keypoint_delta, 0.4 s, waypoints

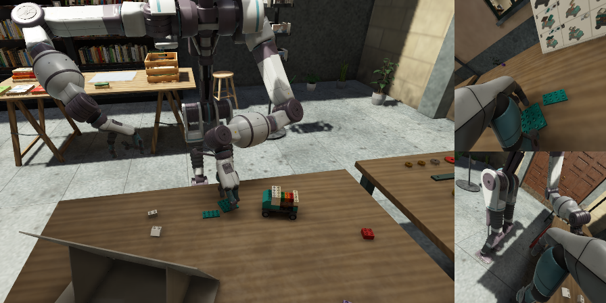R -421 579 959, 0 100 -1, 96 0 29, 59, tips 21 4 153, 21 112 154, 9 55 92. L -6 702 791, 0 100 0, -45 0 89, 39, tips 22 -17 144, 23 -99 146, 9 -54 93. Base. Camera 723, 0 52 86, 100 1 0

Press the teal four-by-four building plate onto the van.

R500500500495500499504500501i500500500m500500500 L502515501498500503502500495t500500500m500500500 B500500500
